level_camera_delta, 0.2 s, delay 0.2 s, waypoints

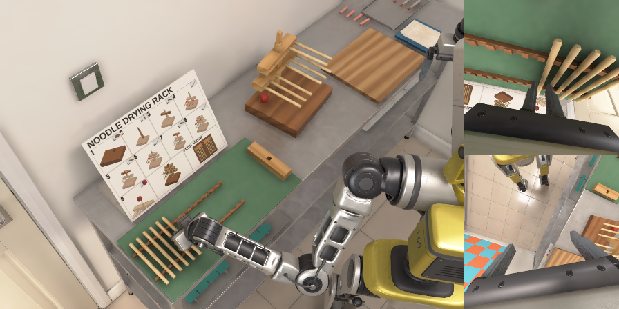R 546 809 829, 0 100 0, -99 0 17, 110. L -146 1201 594, -41 82 40, -70 0 -71, 17. Base. Camera 1253, 0 81 59, 100 0 0

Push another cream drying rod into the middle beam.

R500500500 L500523500501499499500 B500500500
